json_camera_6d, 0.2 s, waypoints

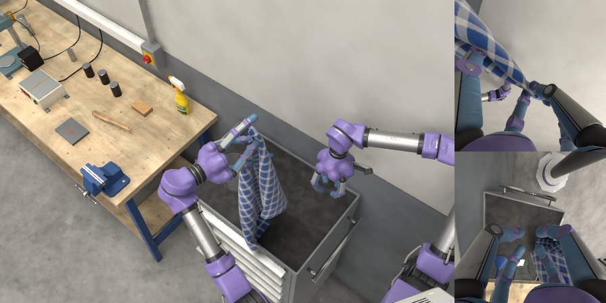R 367 124 1529, 3 66 75, -95 24 -18, 40, tips 0 -30 179, 29 0 179, 0 29 179, -29 0 179. L 73 -27 1287, 82 -47 32, -57 -67 47, 0, tips 0 10 182, 116 0 177, 0 -8 183, -116 0 177. Camera 1640, -7 -59 -81
{"right": {"position": [0.367, 0.124, 1.529], "rotation": [0.299, 0.711, -0.637, -0.954, 0.242, -0.177], "gripper": 0.040, "thumb": [0.000, -0.030, 0.179], "index": [0.029, 0.000, 0.179], "middle": [0.000, 0.029, 0.179], "ring": [-0.029, 0.000, 0.179]}, "left": {"position": [0.073, -0.027, 1.287], "rotation": [0.006, 0.567, 0.824, -0.572, -0.674, 0.468], "gripper": 0.000, "thumb": [0.000, 0.010, 0.182], "index": [0.116, 0.000, 0.177], "middle": [0.000, -0.008, 0.183], "ring": [-0.116, 0.000, 0.177]}}

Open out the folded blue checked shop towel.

{"right": {"position": [0.367, 0.124, 1.529], "rotation": [0.299, 0.711, -0.637, -0.954, 0.242, -0.177], "gripper": 0.040, "thumb": [0.000, -0.030, 0.179], "index": [0.030, 0.000, 0.179], "middle": [0.000, 0.030, 0.179], "ring": [-0.030, 0.000, 0.178]}, "left": {"position": [0.073, -0.027, 1.287], "rotation": [0.006, 0.566, 0.824, -0.572, -0.674, 0.467], "gripper": 0.000, "thumb": [0.000, -0.009, 0.171], "index": [0.115, 0.000, 0.177], "middle": [0.000, 0.018, 0.168], "ring": [-0.116, 0.000, 0.177]}}
